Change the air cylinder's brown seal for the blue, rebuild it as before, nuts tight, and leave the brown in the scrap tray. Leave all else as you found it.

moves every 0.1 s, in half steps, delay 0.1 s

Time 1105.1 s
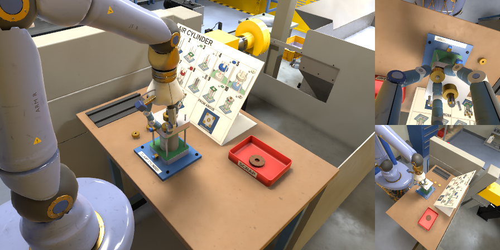C539 R489622393500600500457500590024t500480647i517510647m482510647e444525334

R500500500500520500500i481489489
R500500500500556500500i482490490m518490490
R500500500500584500500
R500500500500594500500t500513494i481491490m518490490
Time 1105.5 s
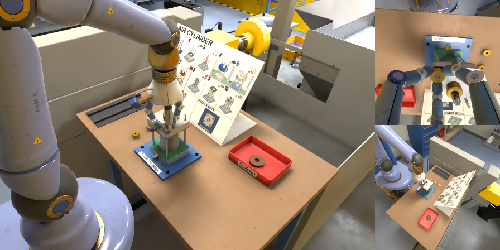C539 R489622393500600500493500600015t500484645i514506645m486507645e444525335

R502498500500594500500t500509496i485495493m514492493
R502498500500590500500t500506497i487497494m512494494
R502500500500568500500t500505498i489497495m510495495
R502500500502534500500t500503499i491498497m507497497
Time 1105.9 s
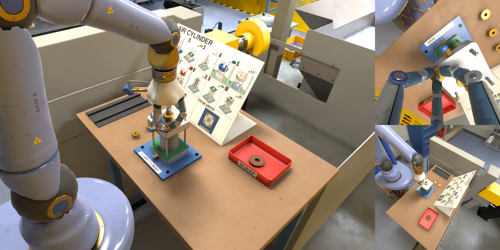C539 R489622393500600500553500585014t500485644i514505645m487506645e444525335

Rt500502500i493499498m506498498
R500500500500500500500t500501500i494500499m504499499
Rt500500499i496501499m502500500
Rt500500499i498500499m501500499
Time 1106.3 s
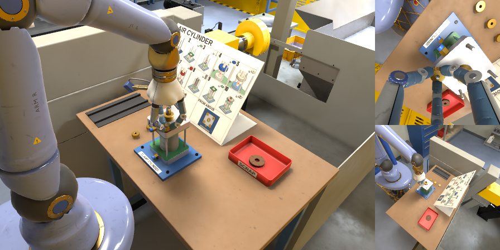C539 R489622393500600500557500582016t500484645i515505646m486507646e444525335

Rt500501500i500500499m501500500
Rt500500501i501500500m500500499
Rt500499500i501501500m499501500
Rt500498500i502501500m498501500
Rt500497500i502502500m497501500
Rt500493500i505505500m494504500
Rt500494501i505505501m494504501
Rt500495501i504505501
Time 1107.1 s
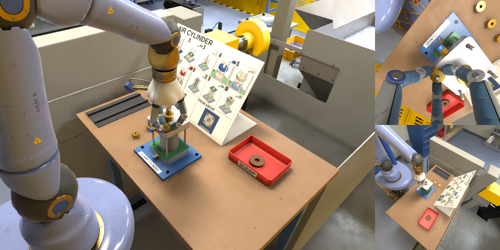C539 R489622393500600500557500582027t500478645i520509645m481510645e444525335

Rm497502501
R500500500500480500500
R500500500500442500500
R500500500500416500500
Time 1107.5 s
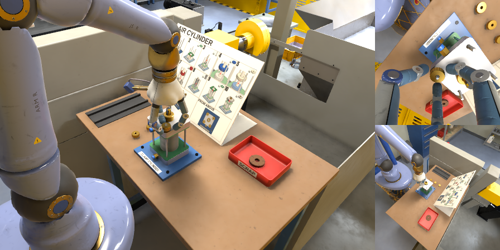C539 R489622393500600500546500589035t500475646i522512646m478512646e444525335

R500498500500406500500
R500498500500406500500
R500500500500410500500
R500500500500432500500
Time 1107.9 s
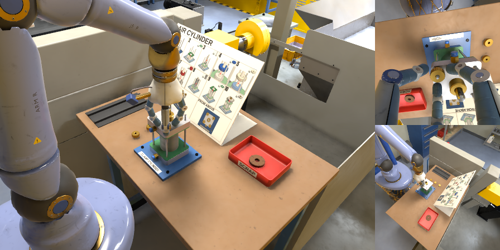C539 R489622393500600500478500598035t500475646i522512646m478512646e444525335

R500500500500468500500
hold
hold
Rt500502500i498499500m502499500
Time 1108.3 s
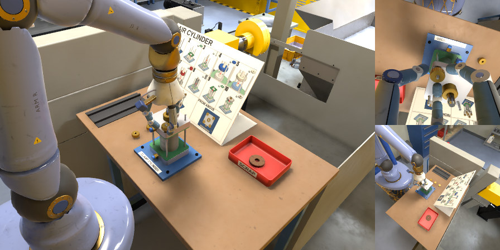C539 R489622393500600500457499590035t500475646i522512646m478512646e444525335

Rt500505500i496498500m504498500
Rm504498500
Rt500504500i496498500m504498500
Rt500504499i494497498m506497498
Rt500515493i482490490m518490490
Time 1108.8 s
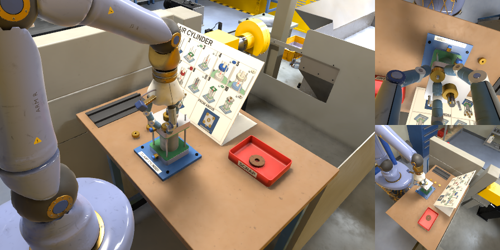C539 R489622393500600500457500590025t500479647i518510646m482510646e444525335

R500500500500506500500t500523487i473484481m527485481
R500498500500538500500t500521488i475485483m525486483
R500498500500572500500t500520489i476486484m523486484
R500498500500590500500t500521488i474485482m524484483
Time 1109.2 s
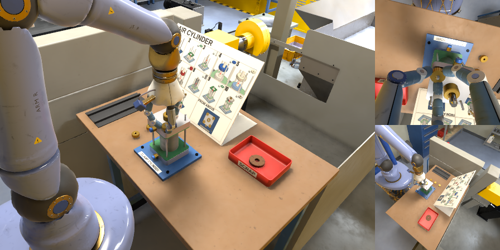C539 R489622393500600500476500597020t500482645i516509645m486510645e444525335

R498496500500596500500t500522488i473485481m524483482
R498496500500594500500i472486481
R500498498500584500500
R500498498500550500500t500521488i473488482m524482482
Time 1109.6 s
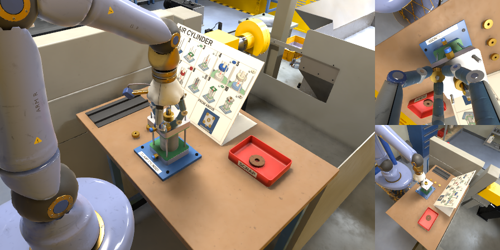C539 R489622393500600500544500590020t500482645i516507645m486511645e444525335

hold
R500496498500502500500t500518490i476490485m520483485
Rt500515493i480493489m516484489
Rt500512494i483494491m514488491
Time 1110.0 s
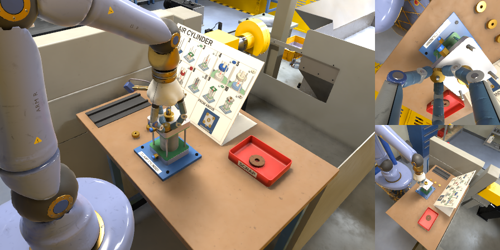C539 R489622393500600500557500582020t500482645i516508645m486511645e444525335

Rt500504498i494497497m505496497
Rt500499500i500499500m501500500
Ri501500500m500501500
Rt500499500i501500500m499501500
Rt500498499i501501499m498501499
Rt500497499i501501499m498501499
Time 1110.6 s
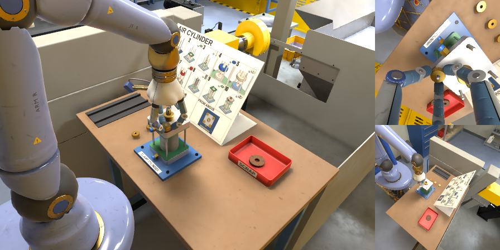C539 R489622393500600500557500583025t500480646i519509646m484512646e444525334

Rt500498500i501501499
R498500500500494500500
R498500500500462500500t500499501i501501501m498500501
R500500500500428500500t500498501i502502501m497500501
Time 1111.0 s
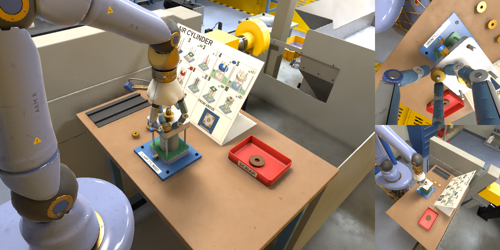C539 R489622393500600500552500586029t500477645i520510645m482513645e444525334

R502500500500410500500t500498501i502502501m497500501
R502500500500406500500t500498501m497500501
R502500500500408500500i501501501
R502500502500416500500t500499500
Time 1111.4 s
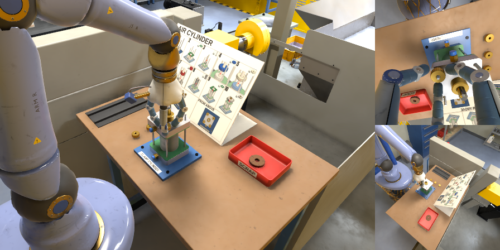C539 R489622392500600500487500599034t500475647i522512646m479513646e444525334

R500500502500450500500i501501500
R500500500500484500500i500501500m499500500
hold
hold
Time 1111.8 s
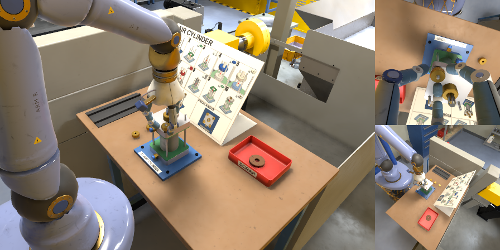C539 R490622393500600500457500590035t500474646i522513646m478513646e444525335

Rt500502500i498499500m502499500
Rt500505500i496498500m504498500
Ri496497500
Rt500504500i496497500m504498500
Rt500504499i494497498m506497498
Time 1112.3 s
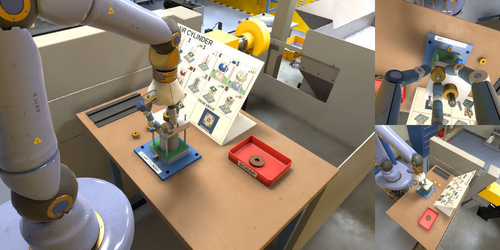C539 R490622393500600500457500590027t500479646i519511647m481511646e444525335

Rt500514493i481489490m518489490
R500498500500506500500t500517491i478487486m521487487
R500498500500538500500t500511495i484491491m514492492
R500498500500572500500i484492491m515492492
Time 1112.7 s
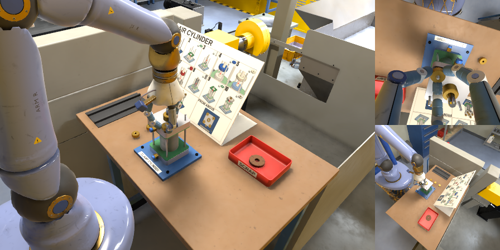C539 R490622393500600500462500593020t500482645i517509646m485509645e444525335

R500498500500590500500t500512494i482492490
R500496500500594500500t500514493i480491488m517490489
R500496500500594500500t500516492i477490487m520488488
R500498500500584500500t500518491i475489485m522487486
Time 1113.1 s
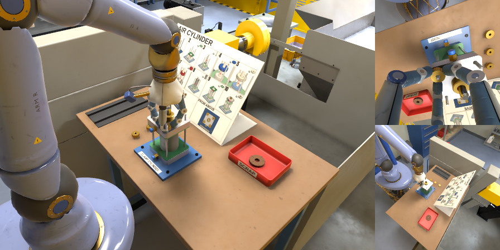C539 R489622393500600500528500596020t500482645i517508646m485509645e444525335

R500498500500552500500
Rt500515492i478491487m518489488
Rt500510495i483494491m513492492
Rt500511495i482493491m514492492
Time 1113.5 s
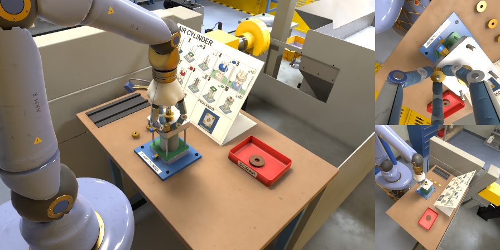C539 R489622393500600500557500582020t500482645i517508646m485509645e444525335

Rt500509496i486494493m512493494
Rt500503499i495498498m504498498
Rt500500499i501500500m500501500
Rt500499500i501501500m499501500
R500498500t500499500i501501500m499501500
Rt500498500i501501500m498501500
Rt500497500i502502500m498501500
hold
